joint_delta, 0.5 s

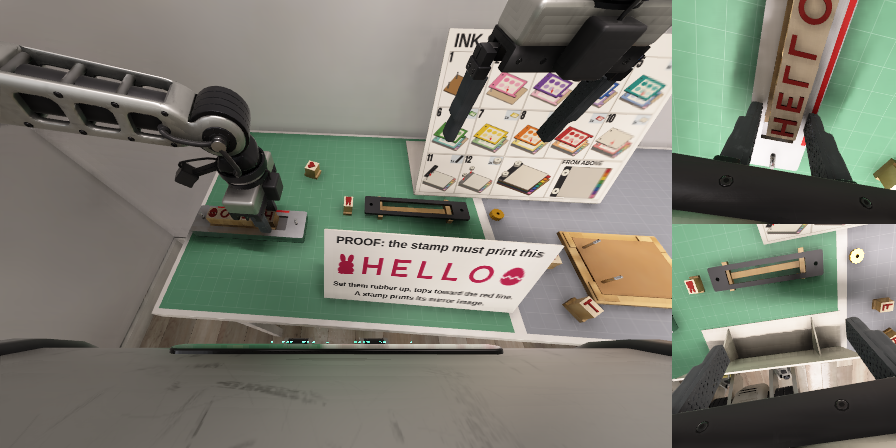R joints 90 51 -61 119 -75 115 -108, 349 -202 245, 0 0 -100, 0 -100 0, 110. L joints 100 40 -114 122 -94 71 -14, 351 136 43, 0 0 -100, 100 -8 0, 40. Torso joints 422. Base. Head 0 59. Camera 108 0 419, 52 0 -86, 0 -100 0

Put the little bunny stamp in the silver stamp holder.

L524497523501539528519502 B500500500
